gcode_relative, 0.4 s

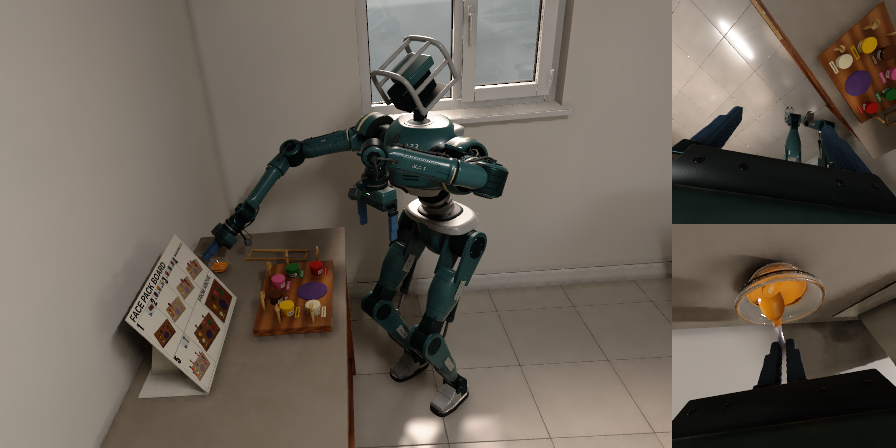R 730 -369 72, 81 -9 -57, 12 99 0, 8. L 469 299 351, 0 0 -100, 0 -100 0, 110. Base. Camera 1215 1235 1017, -48 -74 -47, -81 59 -9

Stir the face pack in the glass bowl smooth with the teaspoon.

T1 G91 G1 X12.3 Y9.9 Z-0.7 A0.0 B0.0 C0.0 S0.0
